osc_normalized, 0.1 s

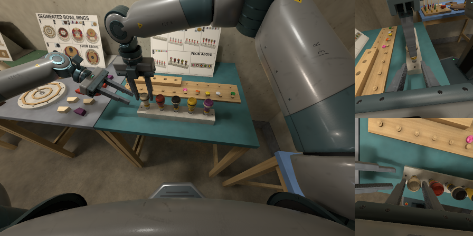R 516 145 105, 0 0 -100, -6 -100 0, 50. L 526 220 92, -11 -84 -53, -99 13 0, 42. Base. Camera 129 3 470, 59 0 -80, 0 -100 0

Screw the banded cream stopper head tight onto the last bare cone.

[0.001, 0.000, -0.004, 0.000, 0.001, 0.349, 0.22, 0.000, 0.000, 0.000, 0.000, 0.000, 0.000, 0.34, 0.000, 0.000, 0.000]
